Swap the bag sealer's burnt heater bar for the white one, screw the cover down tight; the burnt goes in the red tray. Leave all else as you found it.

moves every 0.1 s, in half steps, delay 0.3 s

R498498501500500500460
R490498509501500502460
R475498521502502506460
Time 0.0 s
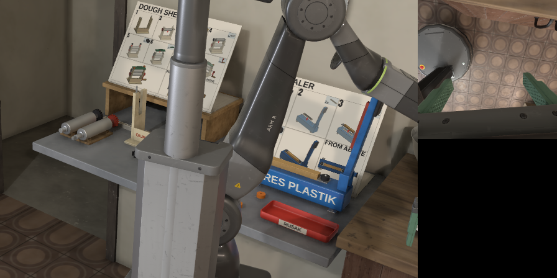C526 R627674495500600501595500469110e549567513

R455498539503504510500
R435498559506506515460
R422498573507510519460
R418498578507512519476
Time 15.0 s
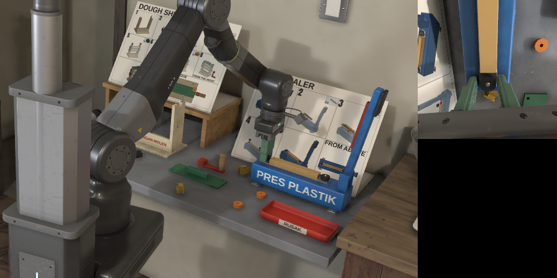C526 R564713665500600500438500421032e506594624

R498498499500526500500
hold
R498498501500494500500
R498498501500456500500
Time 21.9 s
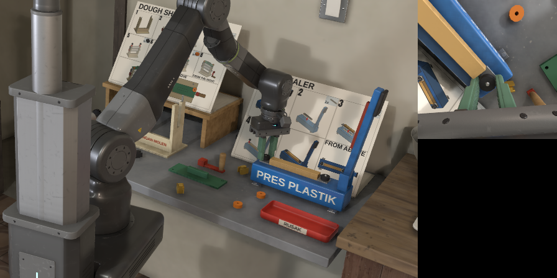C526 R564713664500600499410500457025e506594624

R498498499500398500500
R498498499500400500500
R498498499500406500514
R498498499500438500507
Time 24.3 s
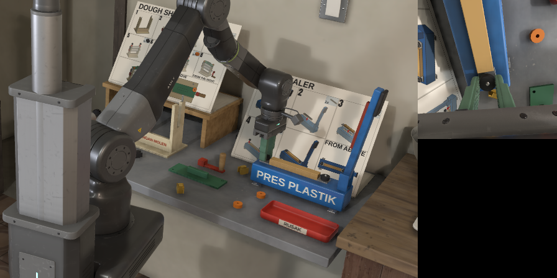C526 R564713664500600500448500414023e506594624

R498498501500474500500
hold
hold
R499498496500500500500
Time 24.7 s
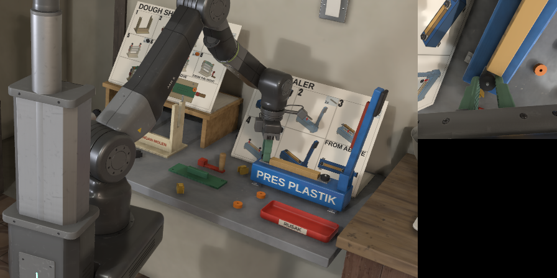C526 R564712665500600500504500400037e506594624

R499498496
hold
hold
hold
R499498498500544500500
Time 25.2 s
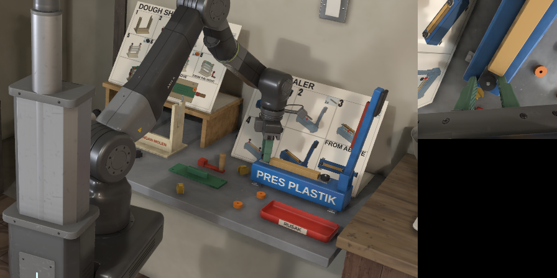C526 R564713665500600500504500400032e506594624

R500498500500586500500
R498500501500600500500
R496500499500600500500
R496498499500602500500
R498496499499596498481
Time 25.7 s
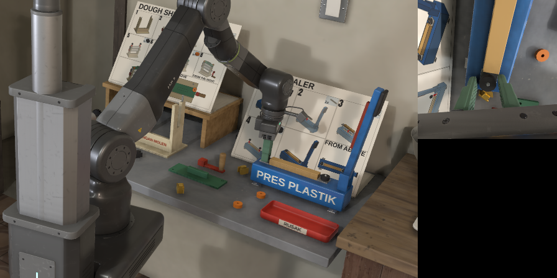C526 R564713665500600500463500407032e506594624

R498498499499560498500
R498498499500524500500
hold
R499498498500494500500
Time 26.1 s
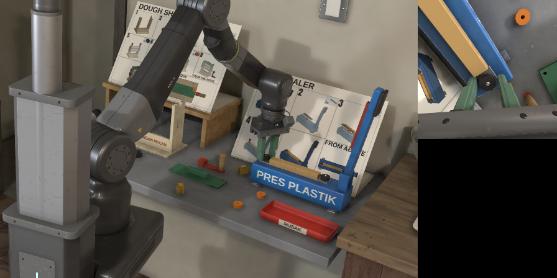C526 R564713664500600499411500454032e506594624

R498498499500458500500
R498498499500420500500
R499498498500402500500
R500498500500398500500
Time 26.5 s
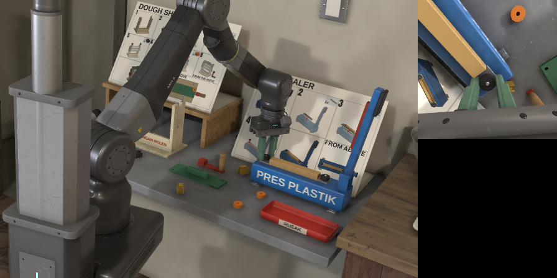C526 R564713664500600499412500453025e506594624

R500498500500398500500
R500498500500406500514
R500498500500438500507
R500498500500474500500
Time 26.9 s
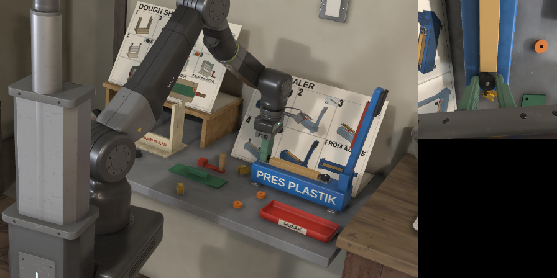C526 R564713665501600500466500406025e506594624

hold
R499500498500506500500
R499500498500544500500
R498498499500582500500
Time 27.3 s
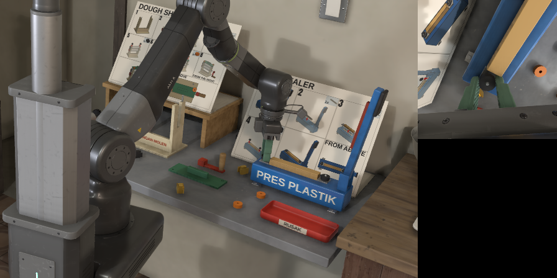C526 R564713665501600500504500400032e506594624

R498498499500598500500
R498498499500602500500
R498498499500602500500
R498498499500594500481
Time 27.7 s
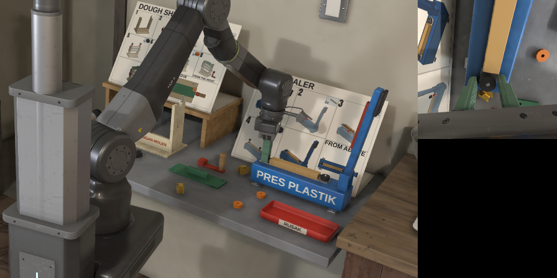C526 R564713664500600500455500411032e506594624

R498496499500560500500
R498496501500526500500
hold
R499498498501494498500
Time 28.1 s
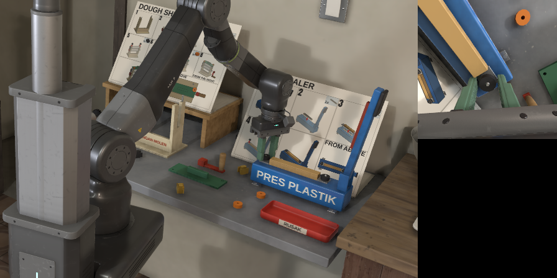C526 R564713664500600499410500456032e506594624

R499498498501456498500
R499498498500418500500
R499498498500402500500
R499498498500398500500
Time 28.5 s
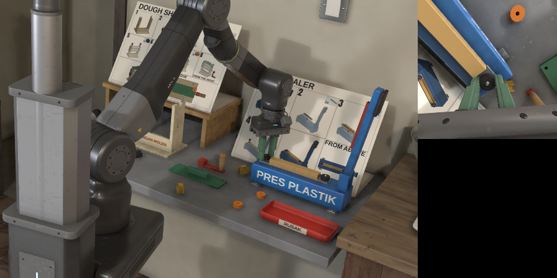C526 R564712664500600500415500447023e506594624

R499498498500398500500
R500498500500406500514
R500498500500438500509
R500498500500474500500
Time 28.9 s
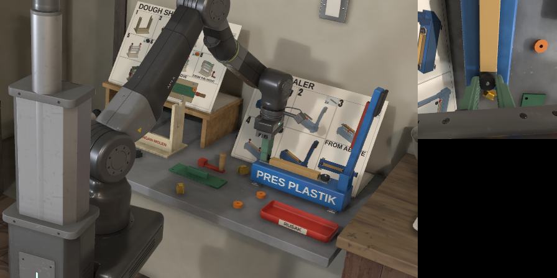C526 R564712665500600500475500403023e506594624

hold
R499498498500506500500
R499500496499542498500
R497500497499582498500
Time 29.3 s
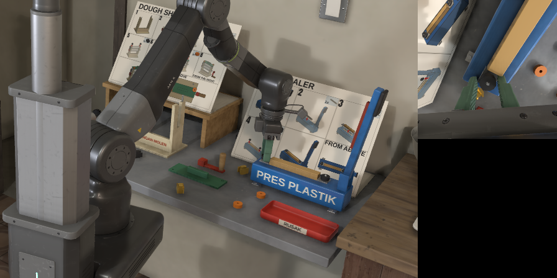C526 R564712665500600500504500400037e506594624

R498498499500600500500
R498498499500602500500
R498498499500600500500
R498498501500594500481
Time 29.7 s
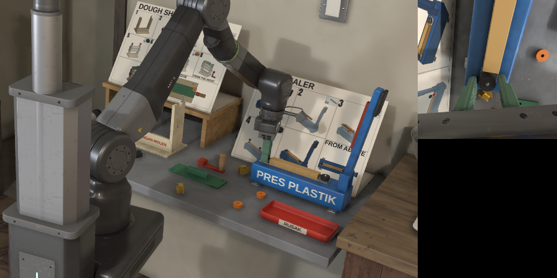C526 R564713664501600500463500407032e506594624

R500498500500562500500
R498498499500526500500
R498498499
R500498500501494498500
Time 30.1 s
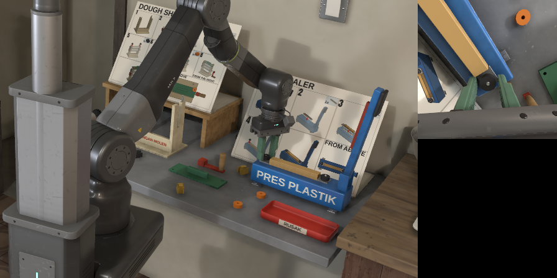C526 R564712665500600499411500454032e506594624

R500498500501456498500
R498496501502418499500
R498498501502402499500
R498498499502398499500
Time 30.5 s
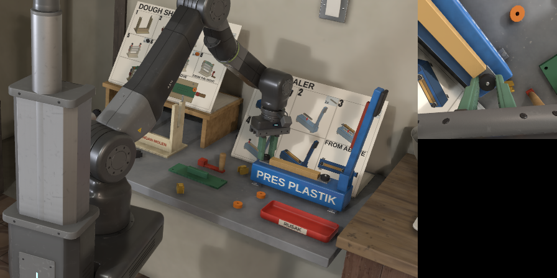C526 R564713664500600499412499453025e506594624

R498498499502398499500
R498498501502406499515
R500498500502438499507
R500498500502474499500
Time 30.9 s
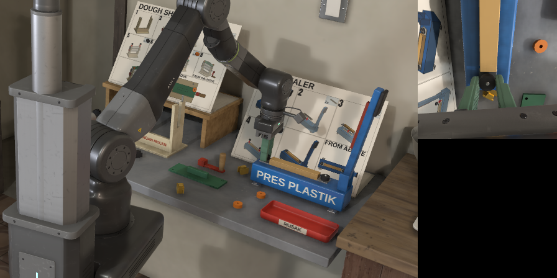C526 R564713665500600499475500403025e506594624

hold
R499498496500506500500
R499498496500544500500
R498498499500582500500
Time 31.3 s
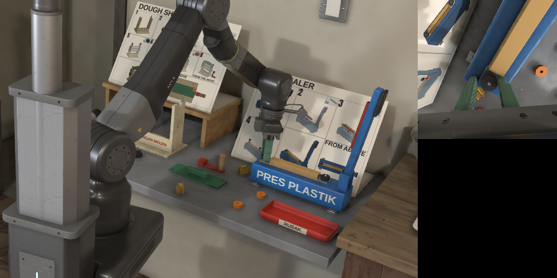C526 R564712665500600500504500400032e506594624

R498498499500598500500
R498498499500602500500
R498498499500602500500
R498498499500594500481
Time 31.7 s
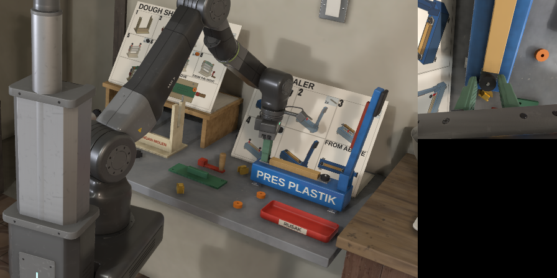C526 R564712665500600500463500407032e506594624

R498498501499562498500
R498498501499526498500
hold
R500498500502494499500
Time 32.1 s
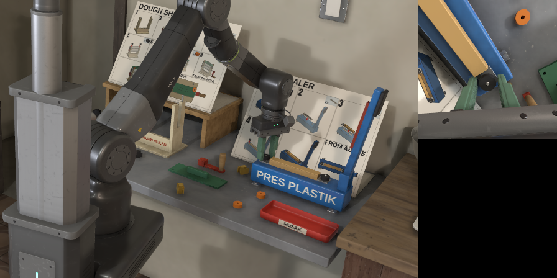C526 R564712665500600499410500457032e506594624

R500498500502456499500
R499500498502418499500
R499498498502400499500
R499498498502398499500
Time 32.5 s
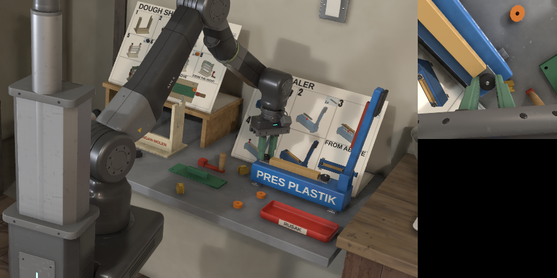C526 R564712665500600499415500447023e506594624

R499498498502398499500
R499500498502404499515
R500500500502436499509
R500500500502472499500
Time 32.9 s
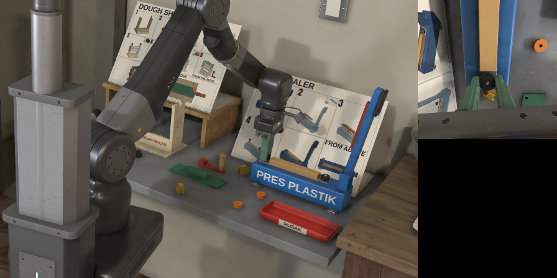C526 R564712665500600500474500403023e506594624

hold
hold
hold
hold
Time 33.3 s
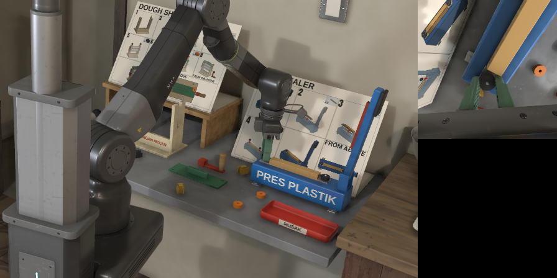C526 R564712665501600500504500400029e506594624

hold
R498498499500542500500
R498498499500586500500
R498498499500600500500
R498498499500600500500
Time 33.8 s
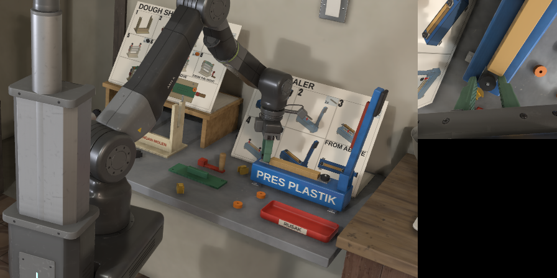C526 R564712665500600500499500400032e506594624

R499498498500602500500
R499498498500596500481
R498498499500560500500
R498496499500524500500
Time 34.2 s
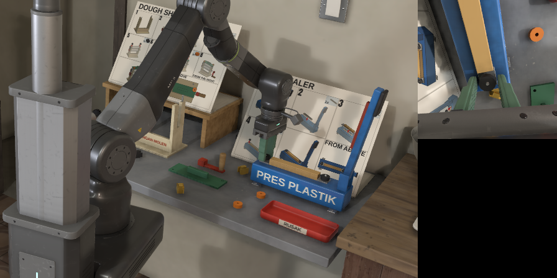C526 R564712664500600500431500428032e506594624

hold
R498498499500494500500
R498498499499458498500
R498498499499420498500
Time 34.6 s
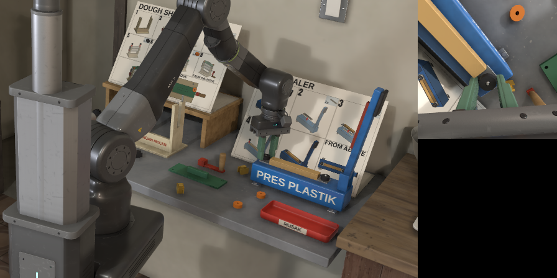C526 R564712664500600500409499459025e506594624

R498498499502402499500
R499498498502398499500
R499498498500398500500
R500498500500404500515
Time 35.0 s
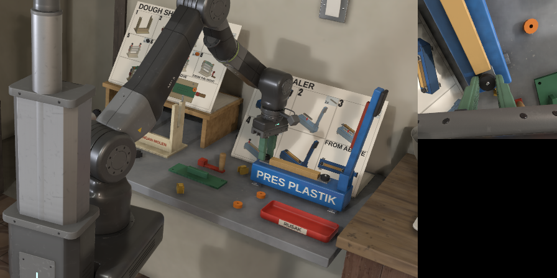C526 R564712664500600500440500420025e506594624

R498498501502438499507
R498500501502476499500
R500500500500494500500
R499500496500506500500
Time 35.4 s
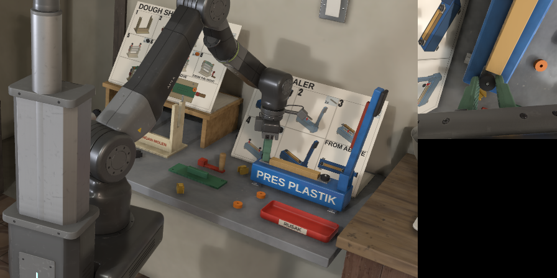C526 R564712665500600500498500400025e506594624

R499498496502544499500
R499498498500582500500
R498498499500598500500
R498498499500602500500
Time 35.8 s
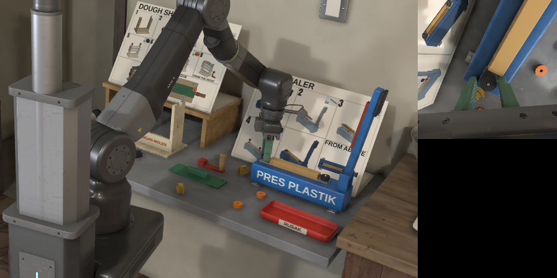C526 R564712665500600500498500400032e506594624

R498498499500602500500
R498498499500594500481
R498498499500560500500
R498496499499526498500
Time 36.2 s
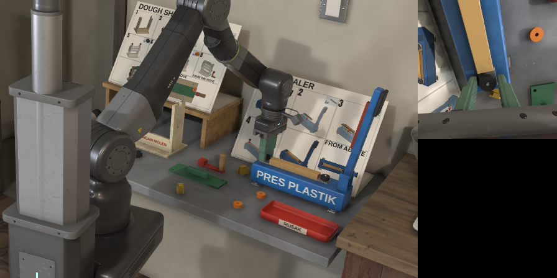C526 R564712664500600500431500428032e506594624

hold
R498498501500494500500
R498498501500456500500
R498498501502418499500
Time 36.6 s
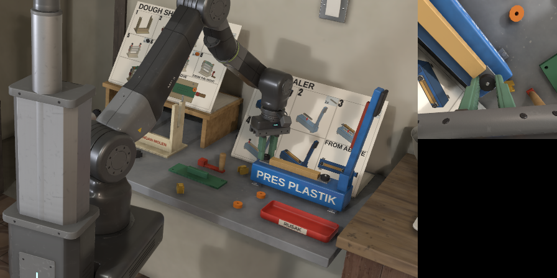C526 R564712664500600499409500459023e506594624

R498498501500402500500
R498498499500398500500
R498498499502398499500
R498498499502406499514
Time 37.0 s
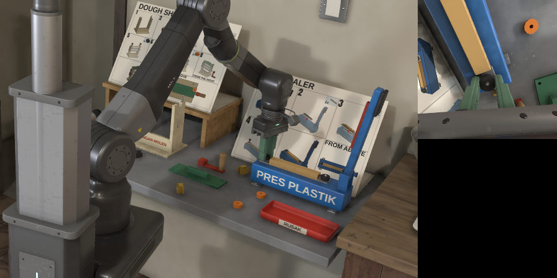C526 R564712664500600499440500420023e506594624

R498498499500438500509
R498498499500474500500
hold
R499498498502508499500
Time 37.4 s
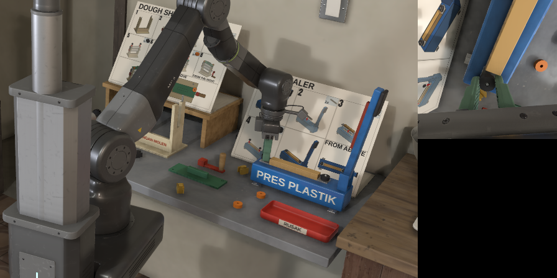C526 R564712665500600500501500400029e506594624

R499498498502544499500
R498498499500580500500
R498498499500598500500
R498498501500602500500
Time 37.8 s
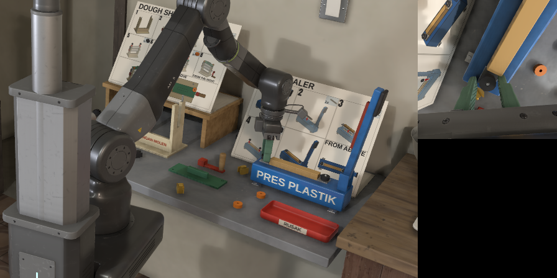C526 R564712665500600500490500401032e506594624

R498498499500602500500
R498498499500594500481
R498498501500560500500
R498498501500526500500
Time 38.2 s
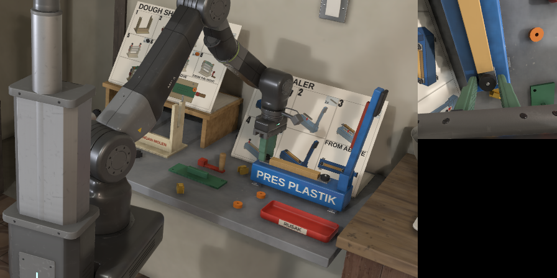C526 R564712664500600500424500435032e506594624

hold
R500498500499494498500
R500498500499456498500
R499498498502418499500
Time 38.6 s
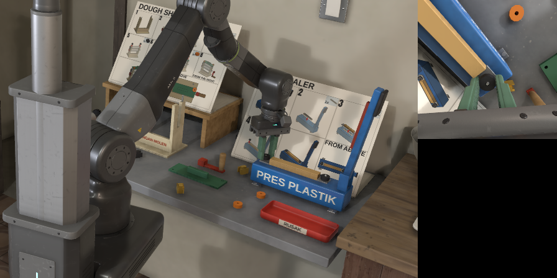C526 R564712664500600500409500459025e506594624

R499498498502402499500
R500498500500398500500
R500498500500396500500
R500498500502404499515
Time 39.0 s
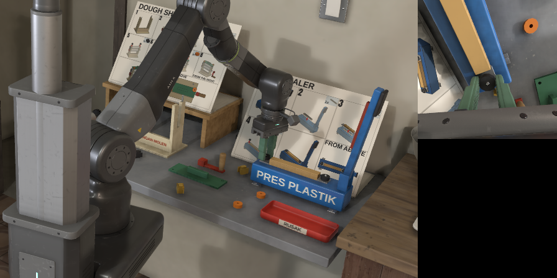C526 R564712664500600500432500426025e506594624

R500498500502438499507
R500498500502472499500
hold
R499500498499506498500
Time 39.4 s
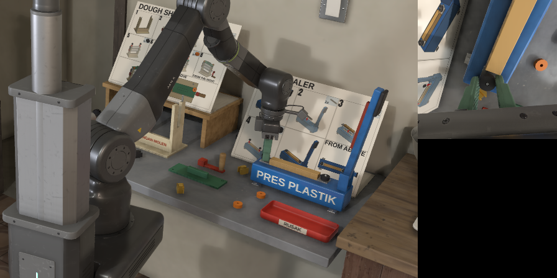C526 R564712665500600500500500400025e506594624

R500500494500544500500
R499498498500580500500
R498498499500598500500
R496498499500602500500
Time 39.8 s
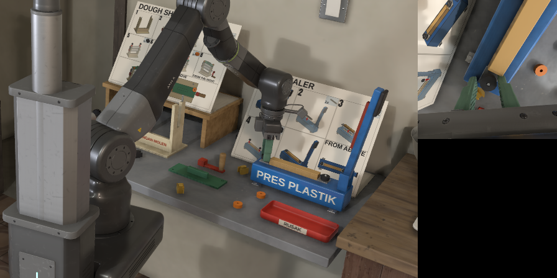C526 R564712665500600500490500401032e506594624

R498498499500602500500
R498498499500594500481
R498498499500560500500
R498498499499526498500
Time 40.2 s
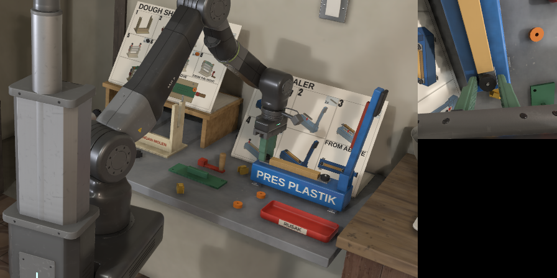C526 R564712664500600500424500435032e506594624

hold
R498498501500494500500
R498498501500456500500
R498498501500418500500
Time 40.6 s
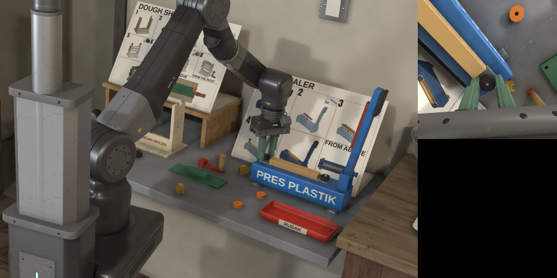C526 R564712664500600499409500459023e506594624

R498498501500402500500
R498498501500398500500
R498498501500396500500
R498498501500404500515
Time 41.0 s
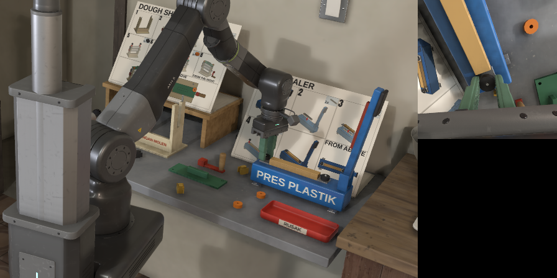C526 R564712664501600500440500420023e506594624

R498498501500438500509
R498498501500474500500
hold
hold
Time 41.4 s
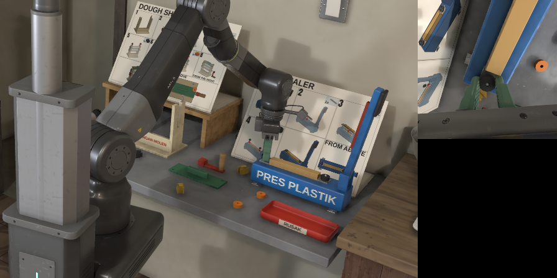C526 R564712665500600500498500400023e506594624

hold
hold
hold
hold
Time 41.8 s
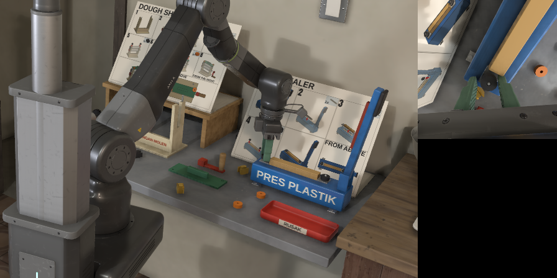C526 R564712665500600500504500400032e505594624

R497498497500542500500
R497498497500586500500
R498498499500600500500
R498500501500600500500
R498500499500602500500
R499498498500596500481
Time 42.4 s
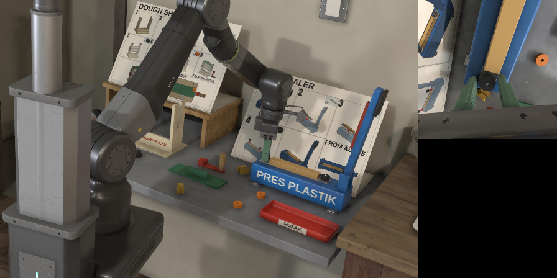C526 R564712664500600500463500407032e506594624

R499496498500562500500
R498496501500524500500
R498498499500506500500
R498498499499494498500
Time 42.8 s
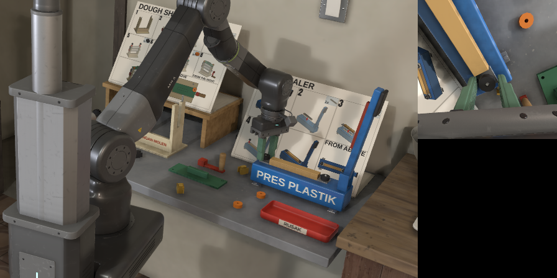C526 R564712664500600500414500449032e506594624

R498498499499456498500
R498498499500418500500
R498498499500402500500
R498498499500400500500
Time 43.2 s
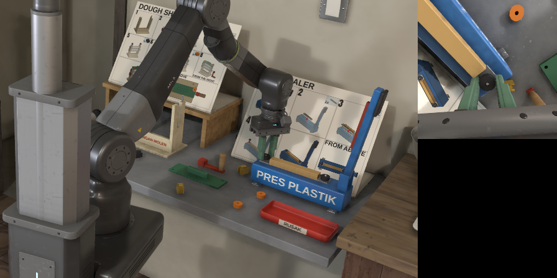C526 R564712664500600499412500453025e506594624

R498498499500398500500
R498498499502404499515
R498498499502440499507
R499498498500476500500
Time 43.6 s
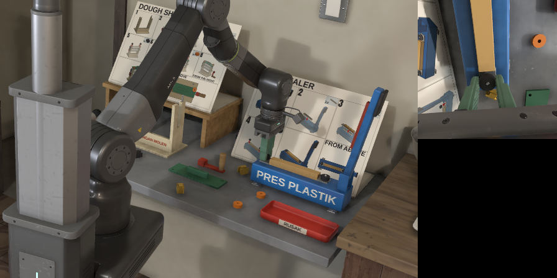C526 R564712665500600500466500406025e506594624

hold
R501500496498506501500
R499500496500544500500
R498498499499582498500
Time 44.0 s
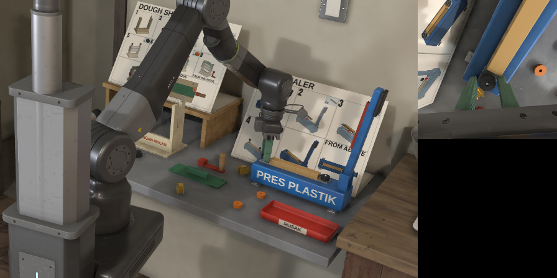C526 R564712665500600501503501400039e505594624

R498498499499598498500
R498498501500600500500
R498498501500602500500
R498498499500596500481
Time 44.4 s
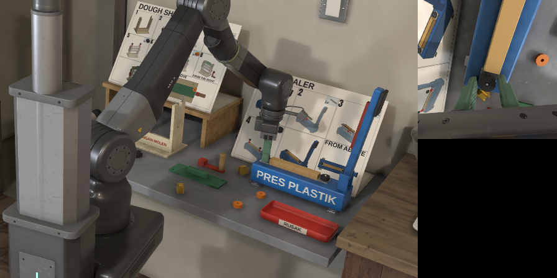C526 R564712664501600500463500407032e505594624

R498498499500562500500
R499498498500524500500
R500498500500506500500
R498498499500494500500
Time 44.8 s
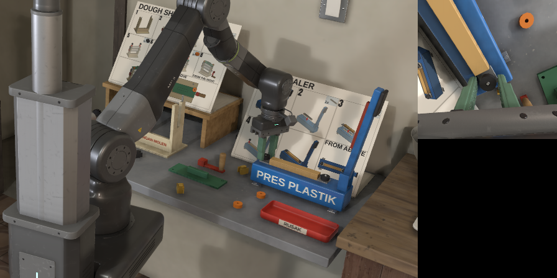C526 R564712664500600499411500454032e506594624

R498498499502456499500
R498498499502418499500
R498498499500402500500
R498498501499400498500
